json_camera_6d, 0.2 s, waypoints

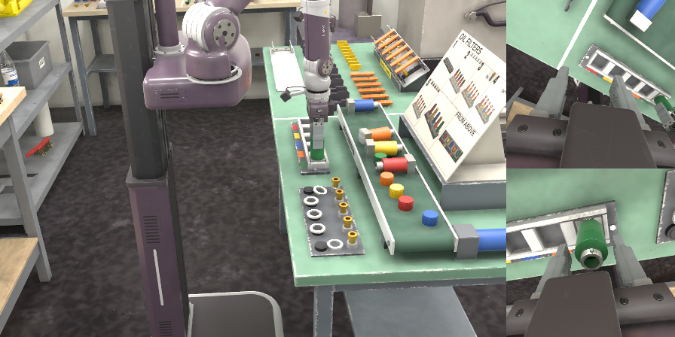R 181 -83 1685, 3 88 47, 2 47 -88, 57. L 216 -374 1896, 4 88 48, 39 43 -81, 56. Base. Camera 1683, -4 -88 -47
{"right": {"position": [0.181, -0.083, 1.685], "rotation": [0.999, -0.039, 0.007, 0.024, 0.467, -0.884], "gripper": 0.057}, "left": {"position": [0.216, -0.374, 1.896], "rotation": [0.918, -0.220, 0.329, 0.394, 0.429, -0.813], "gripper": 0.056}, "base": [0.000, 0.000, 0.000]}

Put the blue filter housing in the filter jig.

{"right": {"position": [0.180, -0.112, 1.669], "rotation": [0.999, -0.037, 0.008, 0.024, 0.465, -0.885], "gripper": 0.057}, "left": {"position": [0.255, -0.341, 1.897], "rotation": [0.960, -0.168, 0.225, 0.278, 0.451, -0.848], "gripper": 0.056}, "base": [0.000, 0.000, 0.000]}
